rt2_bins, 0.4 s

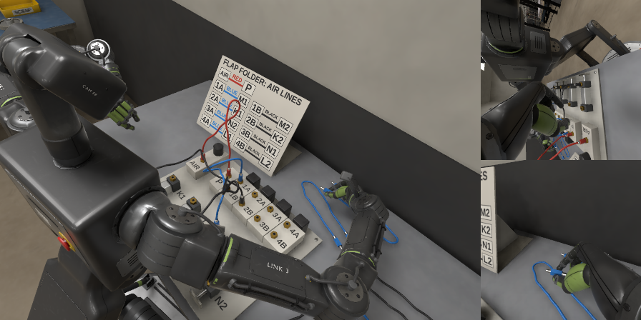R 577 -346 65, 5 63 -77, 100 -4 3, 1, tips 16 35 124, 16 57 125, 7 45 63, -10 43 56, -22 41 51. L 291 236 211, 31 -53 -79, 86 50 0, 13, tips 15 -27 124, 15 -67 125, 6 -44 74, -10 -41 66, -21 -39 60. Base. Camera -120 -462 826, 58 40 -71, 61 -79 6

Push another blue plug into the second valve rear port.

0 106 135 143 105 117 177 255 128 128 127 128 128 127 128 128 128 128 128 128 128 128 128 128 128 128 128 128 128 221 128 128 128 128 128 128 128 128 128 128 128 128 128 128 128 128 128 128
